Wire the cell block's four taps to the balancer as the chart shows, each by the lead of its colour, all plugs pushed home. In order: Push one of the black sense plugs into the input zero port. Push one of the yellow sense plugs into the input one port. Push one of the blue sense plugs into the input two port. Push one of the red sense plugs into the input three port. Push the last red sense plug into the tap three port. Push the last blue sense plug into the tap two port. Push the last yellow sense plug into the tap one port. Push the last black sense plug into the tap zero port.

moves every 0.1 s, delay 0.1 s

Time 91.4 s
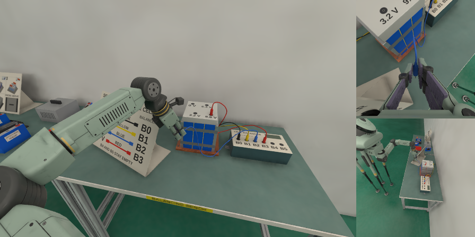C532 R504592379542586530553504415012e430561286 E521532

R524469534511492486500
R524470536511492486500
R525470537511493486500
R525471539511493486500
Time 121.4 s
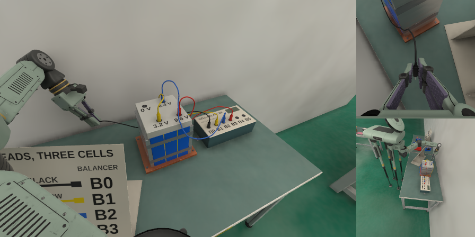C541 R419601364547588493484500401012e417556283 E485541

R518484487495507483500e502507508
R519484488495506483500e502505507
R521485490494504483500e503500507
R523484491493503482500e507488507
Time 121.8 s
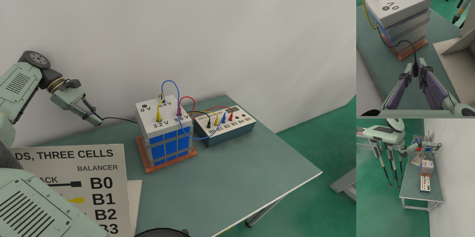C541 R427594359565573482475499403012e417559285 E485541

R524483493494501482500e508481504
R526481496494499482500e508482503
R528481499494497483500e503491499
R530481502495495483500e497499494
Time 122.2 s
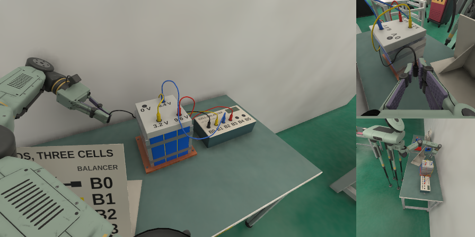C541 R438587356582552476474496404012e420553287 E485541

R531481505496492483500
R532480508496490484500
R532480512498488486500
R532480516499487487500e490508481
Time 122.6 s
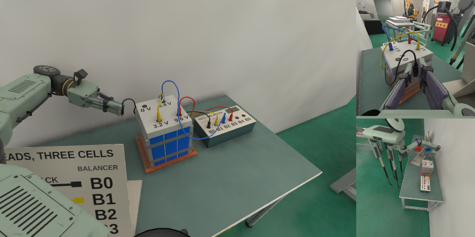C541 R451579359594531483484495401012e418553283 E485541

R531483519500485488500
R530486521501484489500
R523497518502487492500
R514507513502491496500
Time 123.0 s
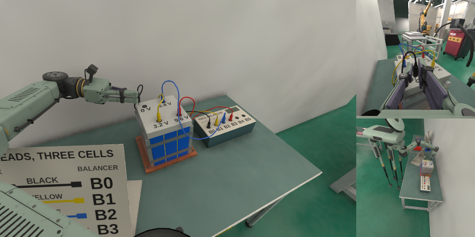C541 R464572367599515503503497400012e415555276 E485541

R506508507
R502503502
hold
R500500500500500500500
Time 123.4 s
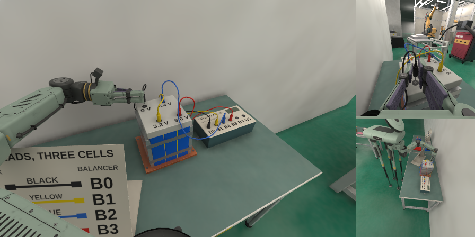C541 R467575369599513508509498400012e413558274 E485541

hold
hold
hold
hold
Re503492501
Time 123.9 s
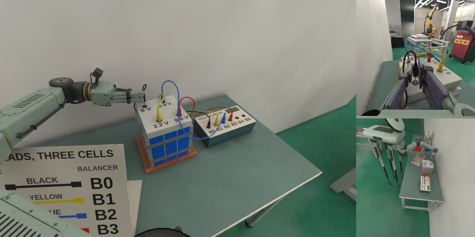C541 R466575369599513508509498400012e413558274 E485541

Re506483503
Re509477504
Re509478505
hold
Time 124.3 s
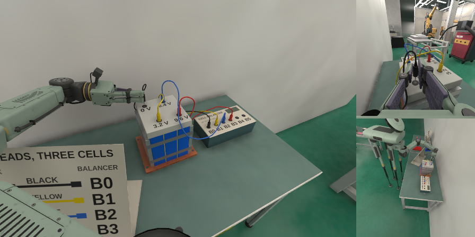C541 R466575369599513508509498400012e415552275 E485541

hold
R500500500
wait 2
R499503500500500499500
R499507499
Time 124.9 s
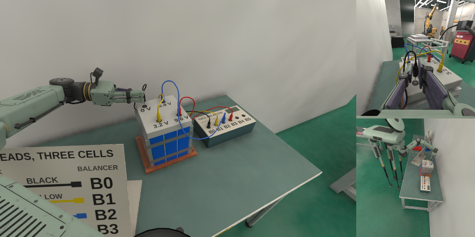C541 R466575369599513508509498400012e417549276 E485541

R499510499e495513498
R500511500e494516498
R500513500e496512500
R500514500500500500500e498507500
